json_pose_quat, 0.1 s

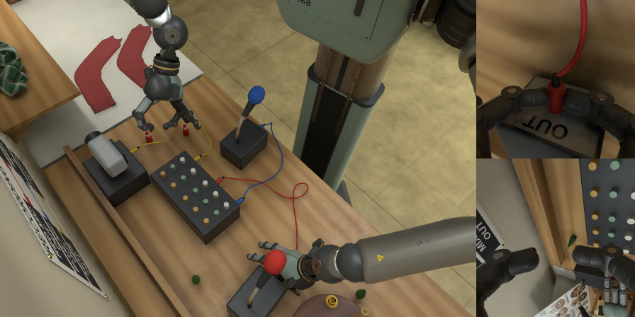R 439 -236 272, 53 15 -83, -83 28 -48, 27, tips 0 -23 129, 23 100 131, 0 21 131, -23 103 129. L 480 174 39, 13 -40 -91, 12 91 -39, 10, tips 0 15 129, 23 -78 145, 0 -13 131, -23 -77 145. Base. Camera 737 265 1004, -41 -34 -85, -63 78 -1
{"right": {"position": [0.439, -0.236, 0.272], "rotation": [0.268, -0.591, 0.753, -0.109], "gripper": 0.027, "thumb": [0.000, -0.023, 0.129], "index": [0.023, 0.100, 0.131], "middle": [0.000, 0.021, 0.131], "ring": [-0.023, 0.103, 0.129]}, "left": {"position": [0.480, 0.174, 0.039], "rotation": [0.076, 0.047, 0.975, -0.203], "gripper": 0.010, "thumb": [0.000, 0.015, 0.129], "index": [0.023, -0.078, 0.145], "middle": [0.000, -0.013, 0.131], "ring": [-0.023, -0.077, 0.145]}, "base": [0.000, 0.000, 0.000]}

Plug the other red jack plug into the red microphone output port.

{"right": {"index": [0.023, 0.103, 0.129]}, "left": {"position": [0.481, 0.174, 0.039], "gripper": 0.011, "thumb": [0.000, 0.017, 0.128], "middle": [0.000, -0.013, 0.130], "ring": [-0.023, -0.078, 0.145]}}
